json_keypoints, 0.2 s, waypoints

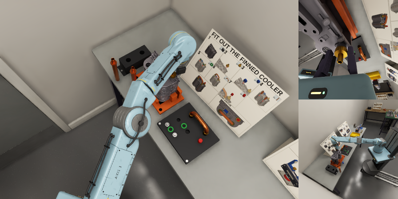R 769 -94 208, 0 -1 -100, 56 -83 1, 40. Base. Camera 233 -139 1081, 40 12 -91, 30 -95 0
{"arm": {"points": [769.0, -93.4, 327.7, 752.8, -69.4, 207.5, 785.9, -118.9, 207.9]}, "base": [0.0, 0.0, 0.000]}

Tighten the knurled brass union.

{"arm": {"points": [771.8, -84.0, 328.8, 748.9, -76.5, 207.6, 806.1, -92.8, 210.4]}, "base": [-0.5, 0.4, 0.000]}
